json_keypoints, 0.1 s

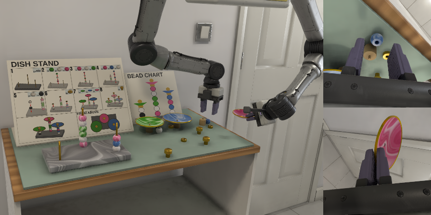R 89 -218 879, 87 1 -50, 50 1 87, 4. L 208 -88 888, 0 0 -100, -86 -50 0, 41. Base. Camera -898 745 1304, 84 -46 -29, -46 -88 5
{"right": {"points": [-14.4, -219.2, 939.6, 83.3, -218.5, 869.0, 95.5, -218.3, 890.0]}, "left": {"points": [208.1, -88.4, 1007.5, 181.2, -103.2, 887.6, 234.0, -72.6, 887.5]}, "base": [0.0, 0.0, 0.000]}

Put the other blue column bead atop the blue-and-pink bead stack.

{"right": {"points": [-14.5, -219.2, 939.7, 84.4, -218.5, 871.0, 94.4, -218.4, 888.3]}, "left": {"points": [207.5, -87.4, 1002.5, 180.7, -102.4, 882.6, 233.4, -71.7, 882.5]}, "base": [0.0, -0.2, 0.000]}
